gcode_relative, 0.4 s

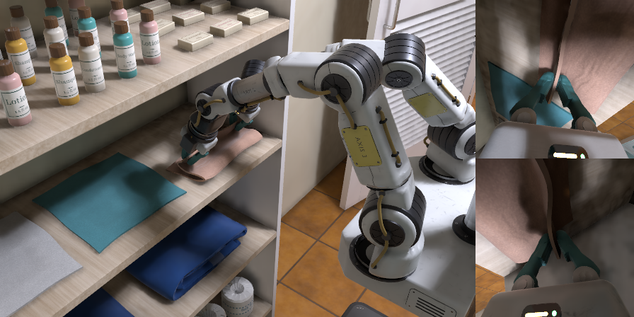R 548 26 917, 43 -19 -88, 90 3 44, 2. L 542 211 914, 43 2 -90, -90 -4 -43, 2. Camera -123 859 1566, 51 -64 -58, -78 -62 0

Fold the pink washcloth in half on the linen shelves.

T1 G91 G1 X0.9 Y-0.2 Z-1.0 A-0.2 B0.2 C0.0 S0.3
T2 G91 G1 X-0.5 Y-0.3 Z0.0 A0.0 B0.0 C0.0 S0.2
